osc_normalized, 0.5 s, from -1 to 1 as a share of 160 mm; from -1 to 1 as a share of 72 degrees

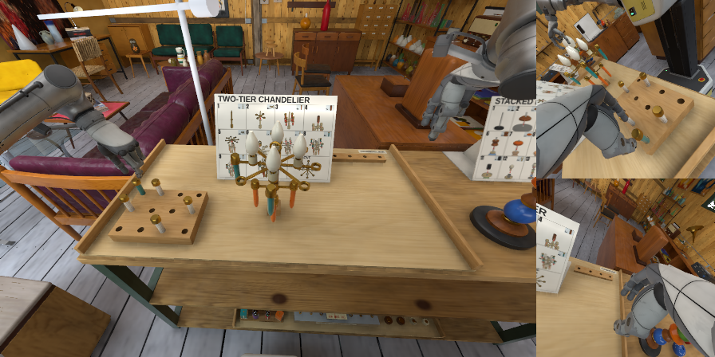R 562 -339 1113, 0 0 -100, 91 -42 0, 46, tips 13 19 134, 25 82 135, 7 82 135, -11 44 71. L 582 431 936, 0 0 -100, 27 96 0, 21, tips 14 -25 134, 17 -77 135, 7 -47 80, -11 -44 71. Base. Camera 138 4 1331, 74 3 -67, 4 -100 0

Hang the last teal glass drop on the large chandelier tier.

[-0.001, -0.002, 0.000, 0.000, 0.000, 0.000, 0.11, 0.000, 0.000, 0.000, 0.000, 0.000, 0.000, 0.000, 0.000, 0.000, 0.000, 0.000, 0.000, -0.003, -0.007, -0.193, 0.000, 0.000, 0.000, 0.73, 0.006, -0.038, 0.000, -0.002, 0.035, 0.000, 0.000, 0.000, 0.000, 0.000, 0.000, 0.000, 0.000, 0.000, 0.000]
